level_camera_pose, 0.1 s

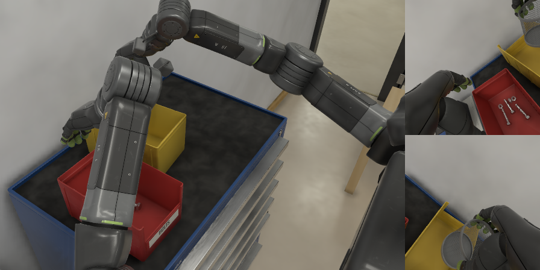R -146 548 802, 0 100 0, -89 0 45, 70, tips 15 7 125, 21 91 126, 4 93 125, -13 90 122, -28 89 109. L -170 526 552, 0 100 0, 84 0 -54, 96, tips 15 12 123, 21 -106 124, 4 -106 125, -13 -107 122, -28 -104 102. Camera 770, 3 66 75, 100 -4 0
R464637450500600500411500545070t500500500i500500500m500500500r500500500l500500500 L458632388500600500584500446096t500500500i500500500m500500500r500500500l500500500

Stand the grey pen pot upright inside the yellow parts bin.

R462638448500600500411500545055t500526497i499487500m500491499r501495500 L457632388
